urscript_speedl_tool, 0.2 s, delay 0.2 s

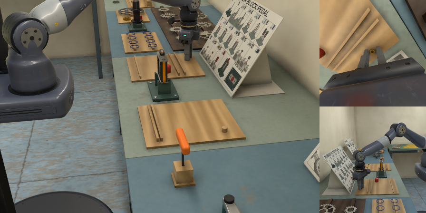R 107 585 1523, 0 100 0, 34 0 94, 23. Base. Camera 1456, -1 47 88, 100 2 0

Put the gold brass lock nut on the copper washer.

speedl(in_tool([0.000, 0.002, -0.003, 0.01, 0.00, 0.00]), a=5)
rq_move(215)
set_base([0.000, 0.000, 0.00])
